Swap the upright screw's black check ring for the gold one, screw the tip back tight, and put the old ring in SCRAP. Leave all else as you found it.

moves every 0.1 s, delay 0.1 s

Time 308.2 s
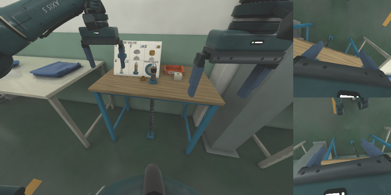C538 R539538301500600500400500505110e604518286 L458539349500600500400500506110e407517305

hold
R500498500 L500498500
R500492500e500492500 L500492500e500492500
R500484500e500483500 L500483500e500483500
R500477500e500477500 L500476500e500477500
R500472500e499475500 L500473500e502475500
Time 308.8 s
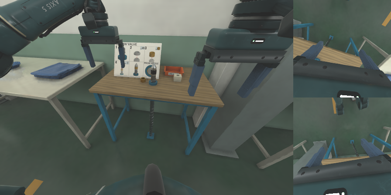C538 R539538301500600500400500505110e604519286 L458538349500600500400500506110e407518305

R500473500e498476500 L500474500e502476500
R500478500e499479500 L500478500e501478500
R500481500e500481500 L500481500e500480500
R500482500e500481500 L500482500e499481500
R500481500e500480500 L500481500e499481500
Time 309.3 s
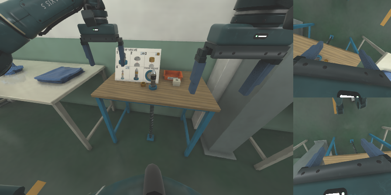C538 R539536301500600500400500505110e603518286 L458537349500600500400500506110e408517305

R500481500e501480500 L500480500e500480500
R500484500e501481500 L500483500e499481500
R500490500e502487500 L500490500e498487500
hold
hold
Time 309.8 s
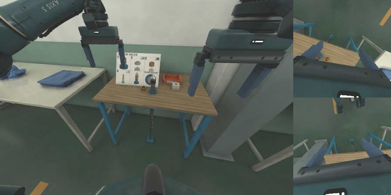C538 R538538301500600500400500505110e604518286 L458539349500600500400500505110e407517305

hold
hold
hold
R500500500 B502500500
B509499499
B519498497
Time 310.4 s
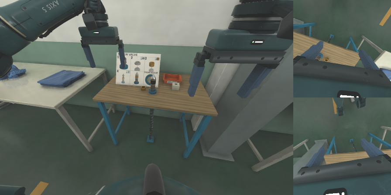C538 R539538301500600500400500505110e604518286 L458539349500600500400500505110e407517305

B529497495
B537496494
B545494493
B552493492
B558493491
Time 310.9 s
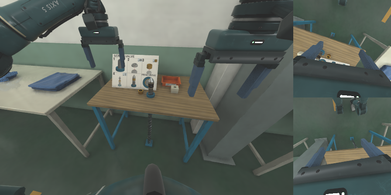C538 R539538301500600500400500505110e604518286 L458538349500600500400500506110e407517305

B563493490
B567492490
B569492489
B571491489
B571491489
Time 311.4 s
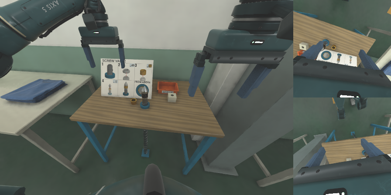C538 R539538301500600500400500505110e604518286 L458539349500600500400500506110e407517305

B570492489
B568492489
B564492490
B559493491
B553494491
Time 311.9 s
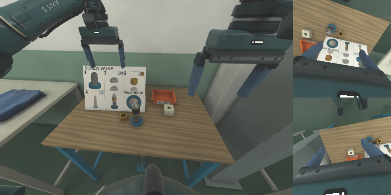C538 R539538301500600500400500505110e604518286 L458539349500600500400500506110e407517305

B547495492
B539495494
B530496496
B521497497
B512499498
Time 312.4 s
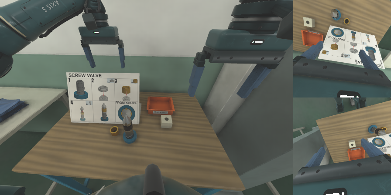C538 R539538301500600500400500505110e604518286 L458539349500600500400500505110e407517304

hold
hold
hold
hold
hold
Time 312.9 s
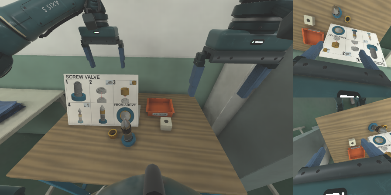C538 R539538301500600500400500505110e604518286 L458538349500600500400500506110e407517305

R490505503500513500460e497487496 L492505495502500500460e487500493
R479511505500528500500e493472491 L483511489504501500460e473499484
R469516508500541500500e485465492 L473517483506502499460e461497474
R464519510500549500500e477471501 L467522479507502499468e455499466
R461521512500553500500e470479509 L464526477507502499500e454508463
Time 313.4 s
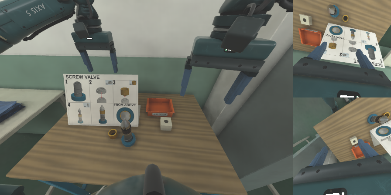C538 R531542303500600500408500539089e601509284 L452543345500600505400500507086e397516299

R459521512501554500500e467483512 L463527477508502499500e456518463
R458520511501554501500e464487513 L462526478508502499500e459524461
R458520510501554501500e463490514 L462525477508502499500
R458521511500554501500e460491512 L462526476508502499500
R458521511500554501500 L463526476508502499500
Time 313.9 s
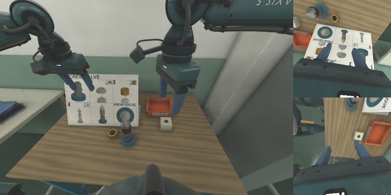C538 R510553309500600500480500598070e583500290 L433556333503598520401500511063e375525278

R457520510500555500500 L465526477507502500500
R458520510501554500500 L468523480506502500500
R458521511501553500500 L475518485505501499500
R458521512501552501500e452496501 L483511490504500499500
R461524512501553501500e453498499 L491505495
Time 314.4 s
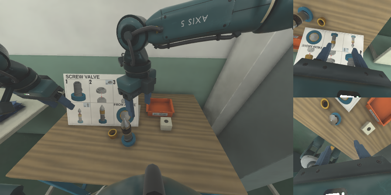C538 R489564315501600500571500571070e559496294 L416569322505594533401500514063e363540253

R466527512501554501500e456502498 L497502498
R475529508500554501500e464504497
R483530504500552501500
R492532501500547500500e481507501
R497533500500541500500e492514509
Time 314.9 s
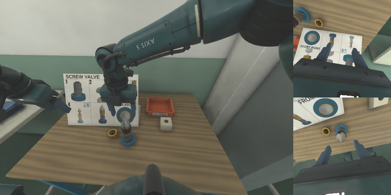C538 R473578319500600500598500482070e538497293 L413570321505594534401500514063e362542249

R500530500500533500500e498516511
R500524501501526500500e500514510
R501519500501522500500e502514510
R500516499500519500500e502511507
R501510500500512500500 L500500500
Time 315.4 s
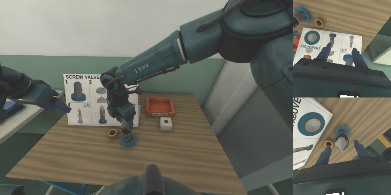C538 R473593319500600501573500431070e536504298 L413570321505594534401500514063e362542249

R500503500
hold
hold
R501501502500500500460
R501502504500499500460
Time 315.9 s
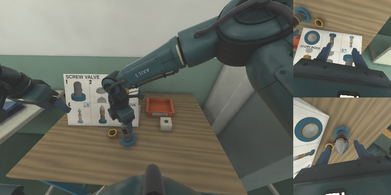C538 R473595319500600500565500424070e536505298 L413570321505594534401500514063e362542249

R501502504500497500463
R501501501500491500500
R500500500500473500500
R500499500500454501500
R500499500500444500500
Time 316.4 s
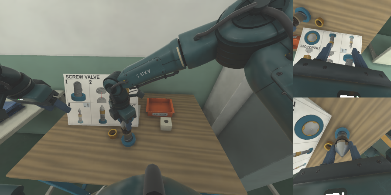C538 R473596320501600500577500436039e537507300 L413570321505594534401500514063e362542249

R500499500500442500500
R500499500500442500500
R500499500500442500500
R500499500500442500500
R500499500500442500500
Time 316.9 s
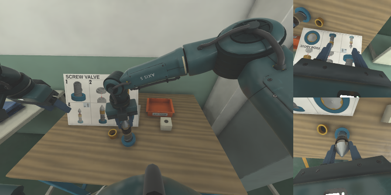C538 R473595320500600501594500534039e542515304 L413570321505594534401500514063e362542249

R500499500500442500500
R500499500500443500500
R500499500500443500500e503508503
R500499500500442500500
R500499500500442500500
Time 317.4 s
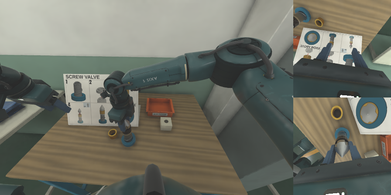C538 R473595320499600500519500598039e545521307 L413570321505594534401500514063e362542249

R500498501500442500500
R500498501500442500500
R500498501500442500500
R500498501500443500500
R500498501500443500500
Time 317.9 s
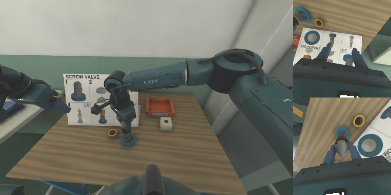C538 R473595320499600500424500565039e546527308 L413570321505594534401500514063e362542249

R500498501500442500500e500504501
R501498501500442500500
R501499501500443500500
R501499501500443500500
R501499501500442500500
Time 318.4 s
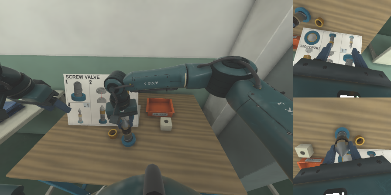C538 R473595320500600499406500467039e547531309 L413570321505594534401500514063e362542249

R501499501500446500500
R501499500500466500500
R501499500500487500500
hold
hold
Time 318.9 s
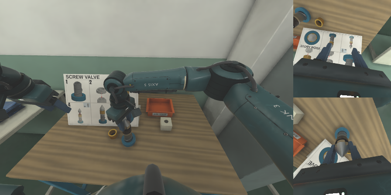C538 R473595320500600500451500413039e547533310 L413570321505594534401500514063e362542249

R501499500500503500514
R501499501500509500511
R500500500500527500500
R500501500500545500500e498493499
R499500500500554500500
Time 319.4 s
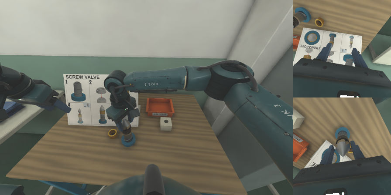C538 R473595320500600500437500422050e547533310 L413570321505594534401500514063e362542249

R499500500500555500500
R500500499500555500500
R500500500500555500500
R500500500500556500500
R500500500500556500500e497491498
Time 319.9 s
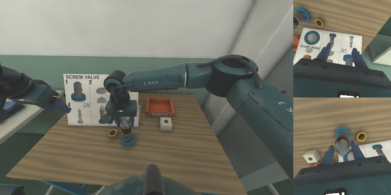C538 R473595321500600500400500510050e547529309 L413570321505594534401500514063e362542249

R500500499500555500500
R500500499500555500500
R500500500500555500500
R499500500500556500500
R499500500500556500500e496488496
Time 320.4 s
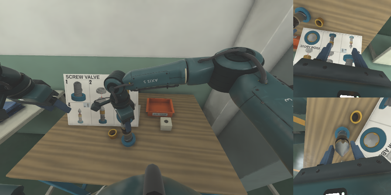C538 R473595320500600500455500589050e546525308 L413570321505594534401500514063e362542249

R500499500500555500500
R500500500500555500500
R500500500500555500500
R500500500500556500500
R500499500500556500500
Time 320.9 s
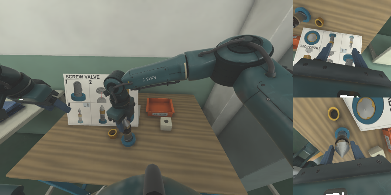C538 R473595320500600500551500586050e544519306 L413570321505594534401500514063e362542249

R501500500500555500500
R500500500500555500500e493485493
R500500500500555500500
R500500500500556499500
R500500500500556499500
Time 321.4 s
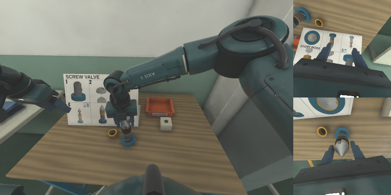C538 R473595320499600500600501502050e541513303 L413570321505594534401500514063e362542249

R500499500500552500500
R500499500500533500500
R500500500500512500500
hold
hold
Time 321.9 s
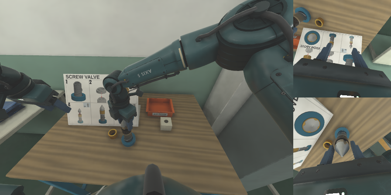C538 R473595320500600500578500437050e538508300 L413570321505594534401500514063e362542249

R500500500500497500479
R500501500500491500500
R500501500500473500500
R500500500500454500500
R500500500500444500500
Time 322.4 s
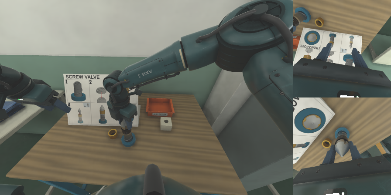C538 R473595320500600500588500452040e539509301 L413570321505594534401500514063e362542249

R500500500500442500500
R500500500500442500500
R500500500500442500500
R500500500500442500500e504511505
R499500500500443500500
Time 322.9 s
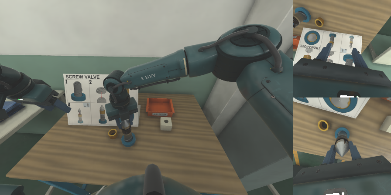C538 R473595320500600501586500551040e543517305 L413570321505594534401500514063e362542249

R499500500500443500500
R500500500500442500500
R500500500500442500500
R500500500500442500500
R500500500500442500500e502507502
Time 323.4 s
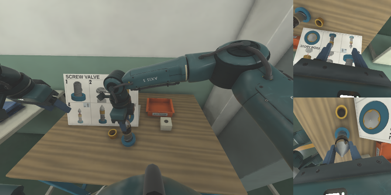C538 R473595320499600500499500600040e545523307 L413570321505594534401500514063e362542249

R500500500500443500500
R500500500500443500500
R500500500500442500500
R500501500500442500500
R500501500500442500500
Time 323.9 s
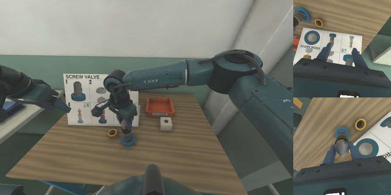C538 R473595320500600500413500550040e546527309 L413570321505594534401500514063e362542249

R500500500500442500500
R500500500500443500500
R500500500500442500500e499504501
R500501500500446500500
R500501500500466500500
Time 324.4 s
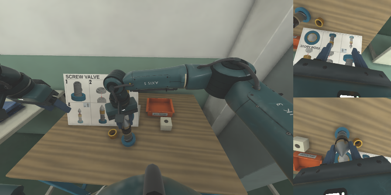C538 R473595320500600500413500450040e547531309 L413570321505594534401500514063e362542249

R500501500500487500500
R500501500500497500500
hold
hold
R500501500500503500514
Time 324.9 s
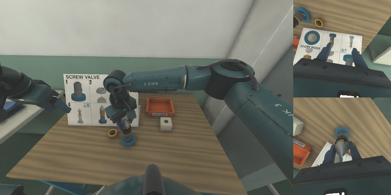C538 R473595320500600500433500426040e547532310 L413570321505594534401500514063e362542249

R500501500500509500510
R500500500500526500500
R500500500500543500500
R499500500500552500500
R500500500500553500500
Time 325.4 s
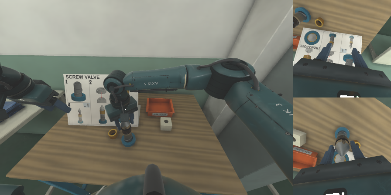C538 R473595320500600500411500453050e547532309 L413570321505594534401500514063e362542249

R500499500500553500500e499490498
R500499500500553500500
R500500500500553500500
R500501500500553500500
R500500500500554500500
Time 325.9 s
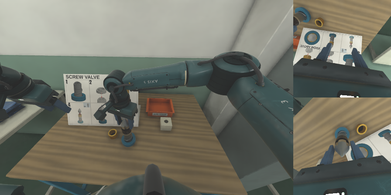C538 R473595320500600500411500546050e546528309 L413570321505594534401500514063e362542249

R500500500500554500500
R500500500500553500500
R500500499500553500500e497489497
R500500500500553500500
R500500500500553500500
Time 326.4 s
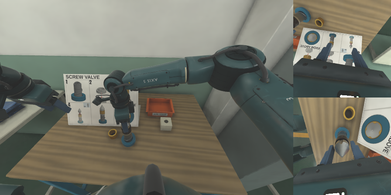C538 R473595320500600500488500599050e545524308 L413570321505594534401500514063e362542249

R500500501500553500500
R500499500500553500500
R500500500500553500500e495488495
R500500500500553500500
R500500500500554500500
